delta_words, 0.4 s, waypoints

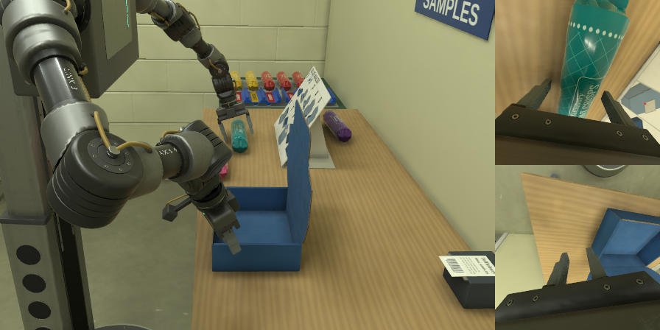R -21 591 867, 31 92 22, -44 -7 90, 34. L -16 723 1801, 31 93 -17, 95 -31 5, 95. Base. Camera 757, 1 43 90, 100 -3 0

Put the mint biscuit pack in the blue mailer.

R right 0 L right 0 close 40
